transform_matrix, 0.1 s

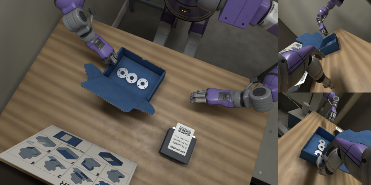R 368 -237 909, 0 0 -100, 26 97 0, 47, tips 15 12 124, 24 73 125, 6 75 125, -10 42 59. L 389 217 902, 5 -26 -97, -18 95 -26, 89, tips 15 5 124, 21 -99 125, 4 -99 125, -13 -99 122. Base. Camera 715 64 1792, -27 -12 -96, -38 92 -1
right matrix: -0.967 0.255 -0.002 0.368 0.255 0.967 -0.001 -0.237 0.002 -0.001 -1.000 0.909; gripper: 0.047; thumb: 0.015 0.012 0.124; index: 0.024 0.073 0.125; middle: 0.006 0.075 0.125; ring: -0.010 0.042 0.059
left matrix: -0.982 -0.181 0.048 0.389 -0.188 0.948 -0.256 0.217 0.001 -0.260 -0.966 0.902; gripper: 0.089; thumb: 0.015 0.005 0.124; index: 0.021 -0.099 0.125; middle: 0.004 -0.099 0.125; ring: -0.013 -0.099 0.122
base: 0.000 0.000 0.000

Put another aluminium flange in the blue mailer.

right matrix: -0.967 0.256 -0.001 0.373 0.256 0.967 0.007 -0.183 0.003 0.007 -1.000 0.908; gripper: 0.031; thumb: 0.015 0.019 0.124; index: 0.024 0.070 0.125; middle: 0.006 0.071 0.124
left matrix: -0.982 -0.182 0.048 0.389 -0.188 0.948 -0.257 0.217 0.001 -0.262 -0.965 0.902; index: 0.021 -0.098 0.125; ring: -0.013 -0.100 0.122
